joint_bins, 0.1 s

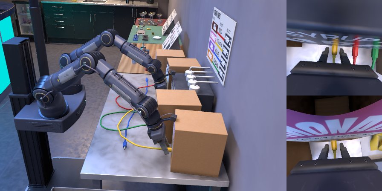R joints 4 51 -36 59 26 44 -35, 670 -441 62, 43 -3 -90, -7 -100 0, 36. L joints -26 63 -16 58 -18 43 28, 697 29 62, 43 0 -90, 0 -100 0, 36. Torso joints 530. Base. Camera 580 -1331 779, -2 89 -46, 100 4 4

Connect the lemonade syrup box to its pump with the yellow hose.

128 128 128 128 128 128 128 97 128 127 128 128 128 128 128 97 128 128 128 128
